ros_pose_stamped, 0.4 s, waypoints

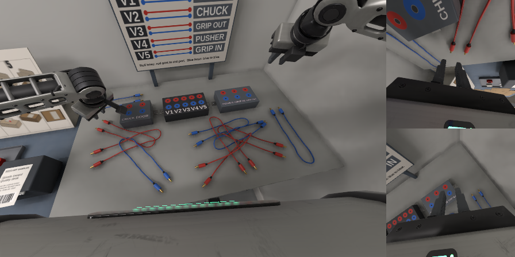R 510 -302 228, 55 -15 -82, -26 -97 0, 24. L 448 342 73, 26 47 -84, -88 48 0, 23. Base. Head -3 57. Camera 110 -4 460, 54 -3 -84, -6 -100 0
right_pose: {position: {x: 0.5096, y: -0.3024, z: 0.2281}, orientation: {x: 0.946, y: -0.126, z: 0.297, w: 0.040}}
right_gripper: {position: 0.0235}
left_pose: {position: {x: 0.4485, y: 0.3422, z: 0.0730}, orientation: {x: -0.492, y: 0.824, z: 0.143, w: 0.240}}
left_gripper: {position: 0.0228}
base: {forward: 0.0000, left: 0.0000, turn_left: 0.000}
head: {pan: -0.059, tilt: 1.001}

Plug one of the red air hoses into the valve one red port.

right_pose: {position: {x: 0.5095, y: -0.3024, z: 0.2281}, orientation: {x: 0.946, y: -0.126, z: 0.297, w: 0.040}}
left_pose: {position: {x: 0.4495, y: 0.3426, z: 0.0175}, orientation: {x: -0.498, y: 0.818, z: 0.150, w: 0.246}}
head: {pan: -0.057, tilt: 0.998}
